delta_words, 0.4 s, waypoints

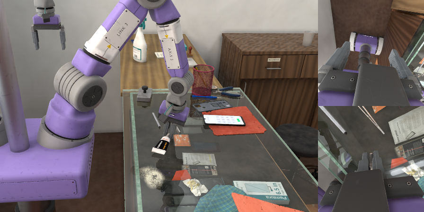R 53 607 972, -13 97 19, 95 18 -27, 12. L -431 387 1268, 0 100 0, 99 0 11, 94. Camera 627, 1 45 89, 100 -3 0

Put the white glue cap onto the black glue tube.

R away 4 tipnear 1 cw 1 tipright 7 close 2 L right 0
